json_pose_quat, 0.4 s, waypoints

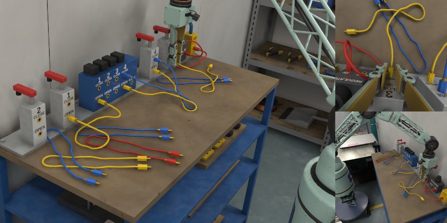R 861 -478 63, 0 0 -100, 0 100 0, 24. Base. Camera -28 1145 823, 42 -77 -48, -85 -52 9
{"arm": {"position": [0.861, -0.478, 0.063], "rotation": [0.001, 0.001, -1.000, -0.001], "gripper": 0.024}, "base": [0.000, 0.000, 0.000]}

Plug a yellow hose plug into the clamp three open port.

{"arm": {"position": [0.842, -0.478, 0.087], "rotation": [0.002, -0.001, -1.000, -0.002]}, "base": [0.000, 0.000, 0.001]}
